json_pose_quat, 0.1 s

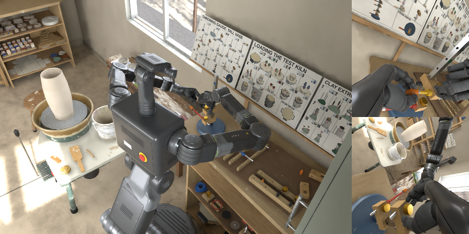R 466 51 192, 44 9 -89, -22 98 -1, 30, tips 15 25 124, 24 70 126, 7 70 125, -10 41 60, -21 40 55. L 490 141 162, -23 -90 -36, -97 25 0, 8, tips 16 -35 124, 23 -59 125, 6 -57 126, -10 -44 56, -22 -42 50. Base. Camera -613 -738 1315, 54 51 -67, 69 -72 0
{"right": {"position": [0.466, 0.051, 0.192], "rotation": [0.230, -0.109, 0.967, 0.020], "gripper": 0.030, "thumb": [0.015, 0.025, 0.124], "index": [0.024, 0.070, 0.126], "middle": [0.007, 0.070, 0.125], "ring": [-0.010, 0.041, 0.060], "little": [-0.021, 0.040, 0.055]}, "left": {"position": [0.490, 0.141, 0.162], "rotation": [0.446, 0.507, -0.652, 0.346], "gripper": 0.008, "thumb": [0.016, -0.035, 0.124], "index": [0.023, -0.059, 0.125], "middle": [0.006, -0.057, 0.126], "ring": [-0.010, -0.044, 0.056], "little": [-0.022, -0.042, 0.050]}, "base": [0.000, 0.000, 0.000]}

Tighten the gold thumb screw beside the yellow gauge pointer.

{"right": {"position": [0.468, 0.050, 0.193], "rotation": [0.220, -0.275, 0.934, 0.063], "gripper": 0.029, "thumb": [0.015, 0.026, 0.124], "index": [0.024, 0.069, 0.125], "middle": [0.007, 0.069, 0.125], "ring": [-0.010, 0.042, 0.064], "little": [-0.021, 0.040, 0.057]}, "left": {"position": [0.491, 0.141, 0.162], "gripper": 0.000, "thumb": [0.017, -0.045, 0.121], "index": [0.022, -0.054, 0.123], "middle": [0.006, -0.052, 0.124], "ring": [-0.010, -0.043, 0.056]}}
